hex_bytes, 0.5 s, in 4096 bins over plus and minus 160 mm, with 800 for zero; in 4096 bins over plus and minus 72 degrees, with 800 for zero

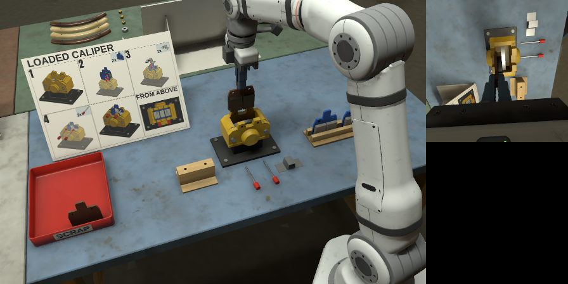R 50 619 850, 0 100 0, 31 0 -95, 4. Base. Camera 1661, -3 70 71, 100 4 0

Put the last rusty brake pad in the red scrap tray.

3188CC7D4800800800FEE800800800
